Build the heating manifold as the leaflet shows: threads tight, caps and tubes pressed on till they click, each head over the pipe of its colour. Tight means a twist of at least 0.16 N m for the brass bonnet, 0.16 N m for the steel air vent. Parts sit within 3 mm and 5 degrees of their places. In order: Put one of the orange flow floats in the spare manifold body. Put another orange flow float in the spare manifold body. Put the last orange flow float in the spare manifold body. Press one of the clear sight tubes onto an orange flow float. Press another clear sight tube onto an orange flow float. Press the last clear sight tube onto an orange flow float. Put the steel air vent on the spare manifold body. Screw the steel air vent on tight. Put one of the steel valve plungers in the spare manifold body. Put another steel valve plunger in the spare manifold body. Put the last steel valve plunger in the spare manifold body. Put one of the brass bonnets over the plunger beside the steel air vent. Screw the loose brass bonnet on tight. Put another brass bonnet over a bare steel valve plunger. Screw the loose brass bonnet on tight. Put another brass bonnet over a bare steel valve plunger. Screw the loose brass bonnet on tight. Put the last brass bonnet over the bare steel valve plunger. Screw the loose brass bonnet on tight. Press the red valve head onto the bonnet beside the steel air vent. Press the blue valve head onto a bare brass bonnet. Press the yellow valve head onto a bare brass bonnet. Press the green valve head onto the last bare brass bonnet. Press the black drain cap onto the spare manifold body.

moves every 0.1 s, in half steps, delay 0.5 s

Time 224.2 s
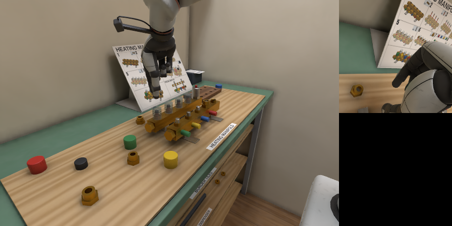C524 R485547406503600500467501594022t521536677i521597678m509562605r486557593l469556585e590468329

R479546497499472504500
R491538498
R500520497
hold
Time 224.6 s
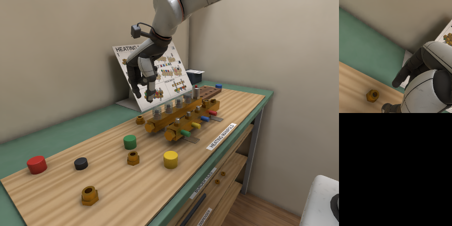C524 R476551405502600500425501566022t521536677i521597678m509562605r486557593l469556585e590468332

R503500500500500503500
hold
hold
R501518501
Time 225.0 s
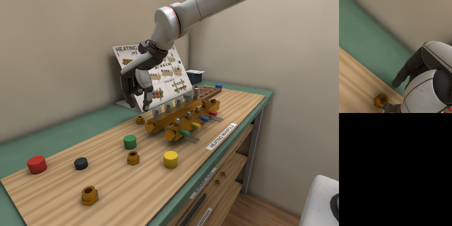C524 R472560405501600500415501553022t521536677i521597678m509562605r486557593l469556585e586470336

R502538504
R503544503
R503536500
R503522500
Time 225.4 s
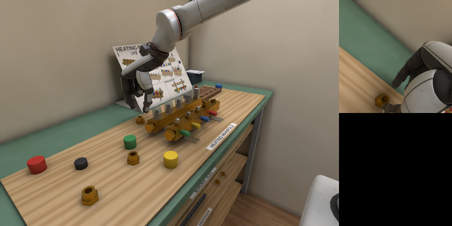C524 R472560405500600500415500553022t521536677i521597678m509562605r486557593l469556585e586470336

R501512499
hold
hold
hold
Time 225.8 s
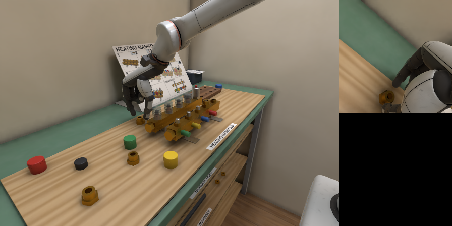C524 R472568405500600500415500553022t521536677i521597678m509562605r486557593l469556585e584471337

hold
hold
R503496503
hold
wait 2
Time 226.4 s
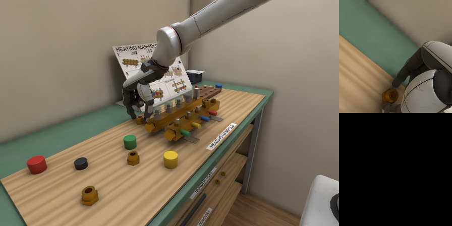C524 R472570405500600500415500553022t521536677i521597678m509562605r486557593l469556585e583471338

Rt500507500i500496501
Rt500513500i501490501
Rt500513499i501488500
Rt500507500i501490500
Rt500503498i500496498m500500499r500500499l501500499
Rt501510496i501490496m500499495r500500496l501500496
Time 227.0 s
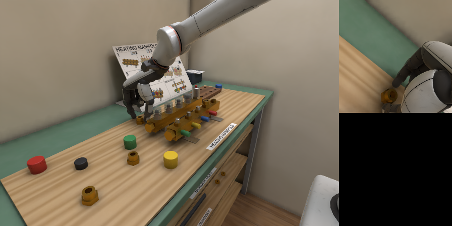C524 R472570405500600500415500553022t521536677i521597678m509562605r486557593l469556585e584471338

Rt502517493i503484493
Rt502517495m500500495r500500496l501501496
R504486498t502517495i503484495m500500495r500500496l501501496
R504468498r500501496
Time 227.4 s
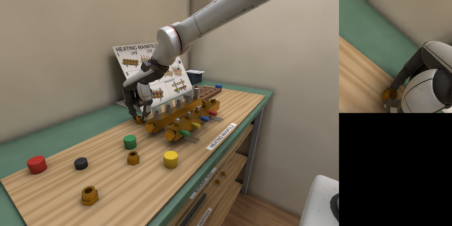C524 R472570405500600500415500553008t521546677i522588679m509562606r486557593l469556585e584471338

R511440497500494500500t502517495m500500496r500501496l500501497
R522416496500484500500m500500496r500501496l500501497
R531416495500472500500
R535436497499462499500m500500496r500501496l500501497
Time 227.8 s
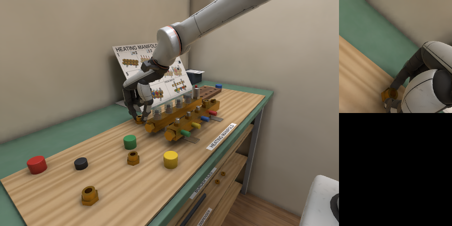C524 R472570405500600500415500553006t521547676i523587677m509562600r486557589l470556580e584471338

R535458494499456499500m500500496l500501497
R537462495497452500500
R544468493497448500500t503517495m500501497r499502498l500501498
R553476494497444500500
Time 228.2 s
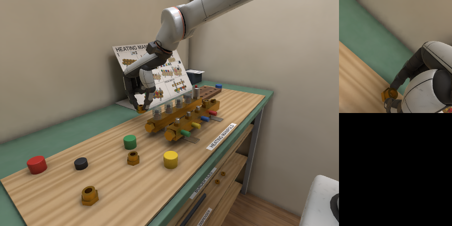C524 R475556405499600501411499546005t521548676i523587678m509562595r486558584l470558576e588469335

R560480492497440500500
R567486490497436497500
R574494489497432497500
R579500490496430496500
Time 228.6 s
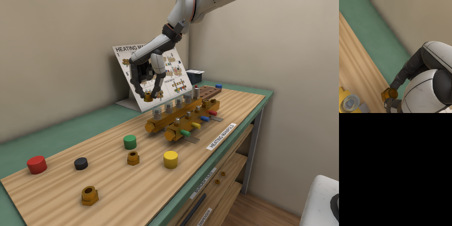C524 R483547403500600501401499514005t521548676i523587678m510562590r486558581l469559573e593468335

R583502488496426496500
R586504485496422496500
R584510487496422496500
R579520490495426493500
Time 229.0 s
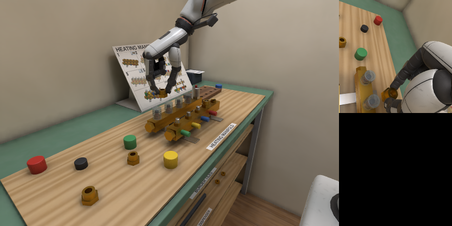C524 R496543401499600502405499468006t521548676i523587678m509563589r485560579l469560572e594468338

R553524491495452493500
R529524494
R515516498497496495500
R506506500
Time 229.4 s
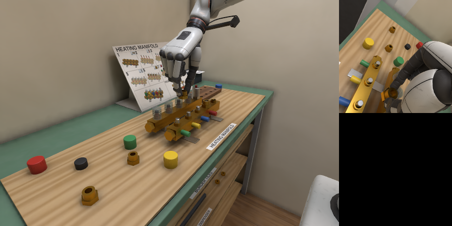C524 R514544398497600502437500422006t521548676i523587678m509563589r485560579l469560572e594470343

hold
R501498499500500497500
hold
hold
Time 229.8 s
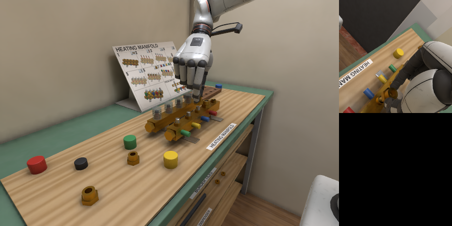C524 R524549397498600500462500407006t521548676i523587678m509563589r485560579l469560572e592471346

R501500499
R500504500
R500506500
R500508500t504516496m500501500r500501500
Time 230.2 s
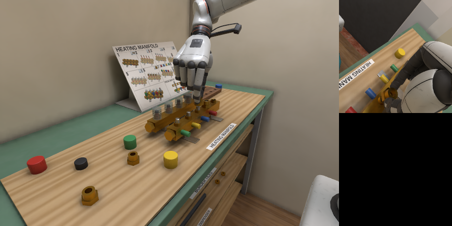C524 R524549397500600500462500407006t521548676i523587678m509563589r485560579l469560572e592472347

R501510499
R501510499
R501508499
R503510500
R503510500
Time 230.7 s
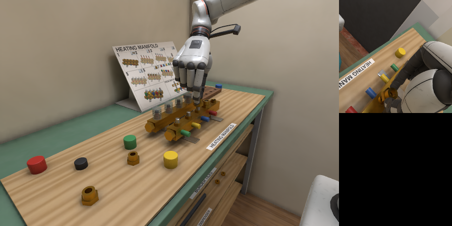C524 R524551397500600500462500407006t521548676i523587678m509563589r485560579l469560572e591472348

R501508499
R501508499
R503510500
R501494499t502517494
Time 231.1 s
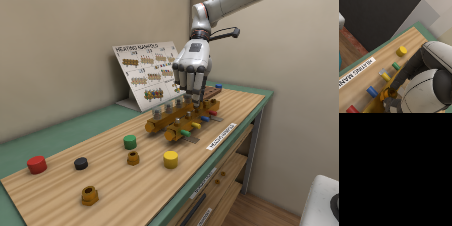C524 R523553397501600500462500407006t523548676i523587678m510564589r486561580l469560572e591472348

hold
hold
hold
hold
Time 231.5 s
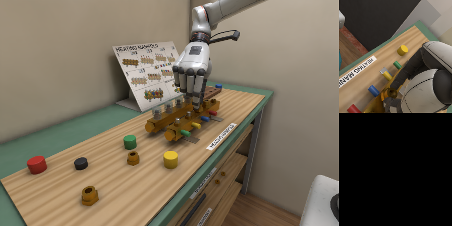C524 R524555397500600500462500407007t523547676i523587678m510564589r486561580l469560572e591472348

hold
R500498500500502500500
R500500500499508501500
R501500499500512503500
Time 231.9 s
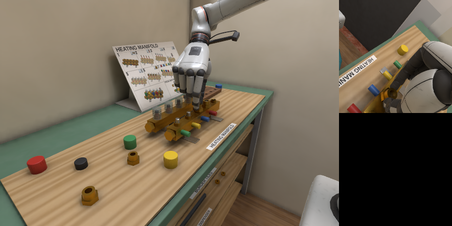C524 R523555398500600500462500407007t523547676i523587678m510564589r486561580l469560572e591472348

R500500497501514501500
R500500497500514500500
R501500496500514500500
R503500497501514501500
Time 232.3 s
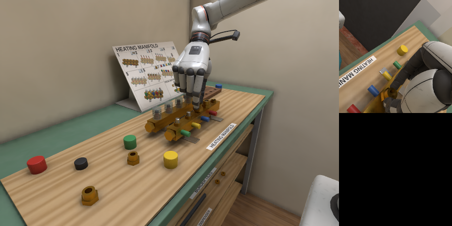C524 R523555397500600500462500408006t523548676i523587678m510564589r486561580l469560572e591472348

R503500497500514503500
R504500498499514501500
R504500498500514500500
R503500500500514500500
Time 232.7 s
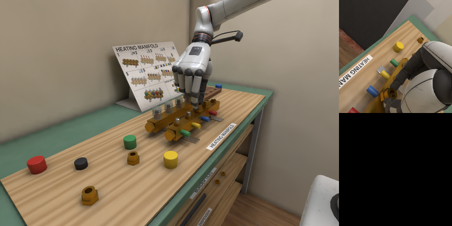C524 R523555397500600500453500412007t523547676i523586677m510564589r486561580l469560572e592471347

R500500500500512500500
R500500500501512501500
R500500497501514501500t501518495
R500500497501514501500
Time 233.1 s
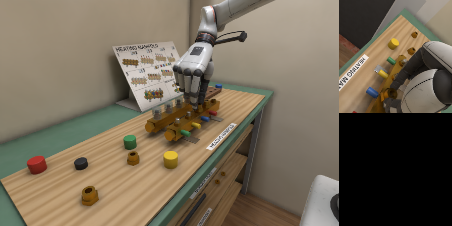C524 R523555397500600500444499417007t522547676i523586677m510564589r486561580l469560572e595470345

R501500499500514500500
R501498499500510500500
hold
R500500497501502501500
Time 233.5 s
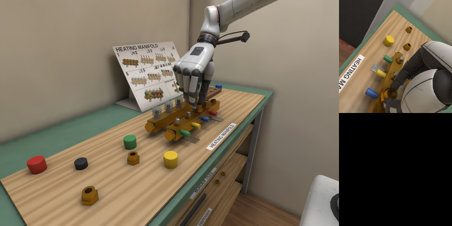C524 R523555398500600499436500423007t523547676i523586677m510564589r486561580l469560572e596469343

hold
hold
R503500497499516501500t504520494
R505500497499532501500
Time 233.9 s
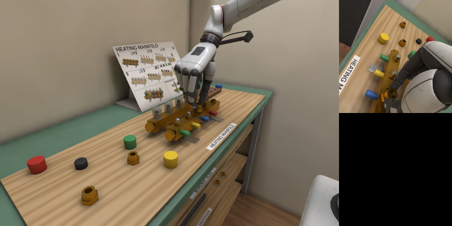C524 R523555398500600499429500430007t521547676i523586677m510564589r486561580l469560572e598468341

R505500497500546500500
R503500497500558500500
R503500497501568501500
R504500496503578500500
